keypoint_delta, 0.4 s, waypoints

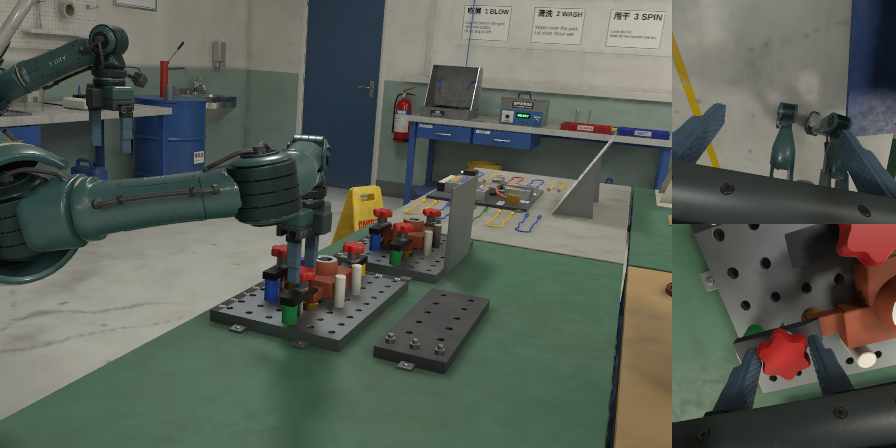R -36 366 1132, 0 100 0, 44 0 90, 47. L -458 204 1416, 0 100 0, 73 0 -68, 110. Base. Camera 467, 2 24 97, 100 -7 0

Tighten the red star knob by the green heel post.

R500500500490500486510500514 B500500500
